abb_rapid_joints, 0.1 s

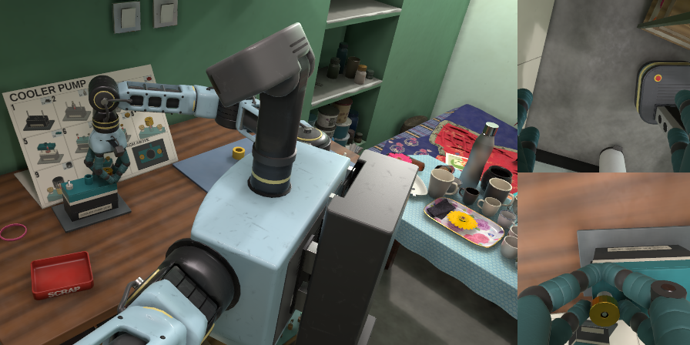R joints 84 36 -79 80 -96 96 162, 549 -189 111, 0 0 -100, 49 87 0, 0, tips 18 -6 130, 19 4 130, -19 18 130, -19 -18 131. L joints 30 119 -26 111 -64 88 -83, 338 472 221, 0 0 -100, 0 -100 0, 112, tips 19 66 131, 19 -66 131, -19 -66 131, -19 66 131. Torso joints 633. Base. Camera -160 576 811, 32 -78 -55, -89 -44 11
T_ROB_R: MoveAbsJ [84.3,36.2,-79.4,80.1,-95.9,96.4,162.2], vmax, fine, tool0;
T_ROB_R: g_MoveTo 0.0;
T_ROB_R: Set_thumb [18.2,-6.5,129.7];
T_ROB_R: Set_index [18.6,3.8,130.3];
T_ROB_R: Set_middle [-18.6,18.3,130.2];
T_ROB_R: Set_ring [-18.6,-17.6,130.7];
T_ROB_L: MoveAbsJ [30.3,119.4,-25.9,111.2,-63.7,87.9,-83.5], vmax, fine, tool0;
T_ROB_L: g_MoveTo 111.7;
T_ROB_L: Set_thumb [18.6,66.1,131.0];
T_ROB_L: Set_index [18.6,-66.1,131.0];
T_ROB_L: Set_middle [-18.6,-66.1,131.0];
T_ROB_L: Set_ring [-18.6,66.1,131.0];
Set_torso [632.6];
Set_base [0.0,0.0,0.0];

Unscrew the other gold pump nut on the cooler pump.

T_ROB_R: MoveAbsJ [84.4,36.6,-79.4,80.5,-95.7,96.5,156.9], vmax, fine, tool0;
T_ROB_R: Set_thumb [18.2,5.3,124.0];
T_ROB_R: Set_index [18.6,-16.3,118.5];
T_ROB_R: Set_middle [-18.6,-1.8,121.8];
T_ROB_R: Set_ring [-18.6,3.7,121.3];
T_ROB_L: MoveAbsJ [30.4,119.5,-26.0,111.2,-63.7,87.9,-83.5], vmax, fine, tool0;
Set_base [0.1,0.0,0.0];
